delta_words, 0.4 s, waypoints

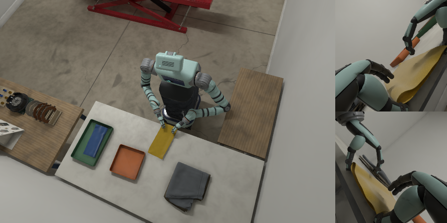R -194 1566 473, 21 72 -66, 22 -69 -69, 51, tips 13 7 104, 18 71 105, 4 72 105. L -92 1564 425, -44 81 -39, 60 59 54, 55, tips 12 -5 105, 18 -73 106, 3 -73 105. Base. Camera 1580, -9 93 36, 99 10 0

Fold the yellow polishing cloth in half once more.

R right 2 up 11 away 1 cw 1 open 1t500500500i500500500m500500500 L left 3 up 10 away 1 close 1t500500500i500501500m500500500 B500500500
